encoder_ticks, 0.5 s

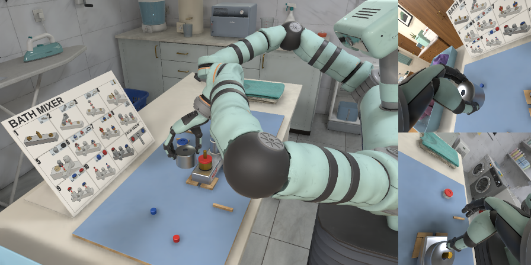R joints 134 38 -113 74 -110 142 -61, 540 -139 135, 0 0 -100, -57 -82 0, 62, tips 13 1 105, 20 76 105, 6 76 105. L joints 119 72 -78 114 121 -126 146, 547 217 184, 0 0 -100, -79 -61 0, 43, tips 12 -11 105, 20 -66 105, 5 -68 105. Torso joints 133. Base. Camera 264 759 587, 36 -79 -50, -92 -40 -3
3569,2482,761,2894,799,3664,1359,62,13,1,105,20,76,105,6,76,105,3398,2867,1155,3342,3422,619,3708,43,12,-11,105,20,-66,105,5,-68,105,133,0,0,2048

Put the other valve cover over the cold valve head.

3599,2622,742,3109,735,3532,1284,64,13,1,105,20,77,105,6,77,105,3447,2755,1095,3299,3458,606,3821,28,14,-28,103,19,-59,104,5,-60,103,133,0,0,2048
